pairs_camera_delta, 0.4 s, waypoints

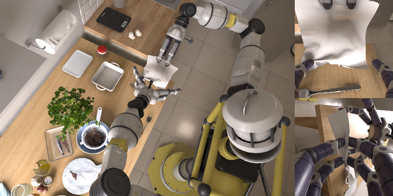R 108 -244 1389, -41 87 29, -20 22 -95, 0, tips 29 -7 235, 29 17 236, -29 14 236, -29 -11 235. L 59 -111 1421, 36 -52 77, 88 46 -11, 202, tips 29 159 208, 29 -164 206, -29 -99 232, -29 96 235. Camera 1295, 11 -39 -91

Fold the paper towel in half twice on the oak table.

R: position x=+0 y=+0 z=+0 thumb thumb_x=+1 thumb_y=+16 thumb_z=-7 index index_x=+0 index_y=-26 index_z=-12 middle middle_x=+0 middle_y=-25 middle_z=-12 ring ring_x=+0 ring_y=+22 ring_z=-10 | L: position x=+0 y=+0 z=-2 rotation rx=-0.3 ry=+0.4 rz=-0.2 index index_x=+0 index_y=-1 index_z=+0 middle middle_x=+0 middle_y=+5 middle_z=+4 ring ring_x=+0 ring_y=+0 ring_z=+0
